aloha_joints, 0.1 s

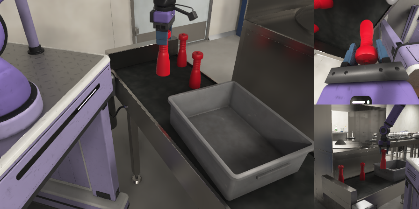R joints -64 39 0 111 0 30 64, 479 444 298, 0 0 -100, 0 -100 0, 47. Camera 698 -404 654, -22 77 -60, 96 28 0
[-1.116, 0.685, 0.005, 1.936, -0.002, 0.517, 1.119, 0.50]

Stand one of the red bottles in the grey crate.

[-1.019, 0.672, 0.010, 1.950, -0.011, 0.517, 1.035, 0.39]
